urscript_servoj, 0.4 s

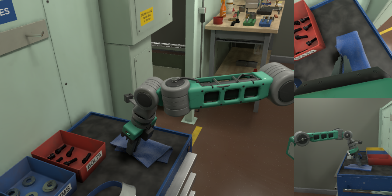R joints 7 63 -2 34 41 64 9, 749 -212 982, 20 -32 -93, -84 -55 0, 7. Torso joints 520. Camera 897 493 1564, -26 -84 -48, -95 32 -6
servoj([0.1227, 1.1017, -0.0302, 0.5962, 0.7207, 1.1168, 0.1651])
rq_move(238)
set_torso([0.520])

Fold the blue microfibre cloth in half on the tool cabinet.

servoj([0.1402, 0.9911, 0.0628, 0.6656, 0.6439, 1.0753, 0.2319])
rq_move(242)
